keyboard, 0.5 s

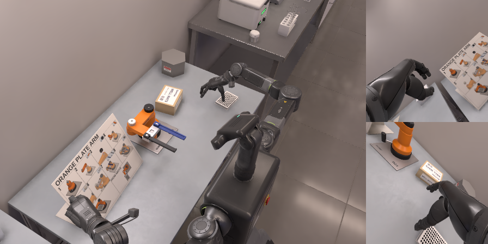R 244 1296 1413, -2 100 -6, -97 0 26, 96, tips 15 -12 123, 24 105 124, 7 106 125, -10 40 66, -22 39 59. L -255 1051 586, -37 85 38, 59 53 -60, 30, tips 15 -24 124, 24 -69 126, 6 -69 125, -10 -40 66, -22 -40 59. Base. Camera 1423, 5 73 69, 100 -7 0

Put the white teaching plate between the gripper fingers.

R> d75 f48 w80 i2 e17 l1
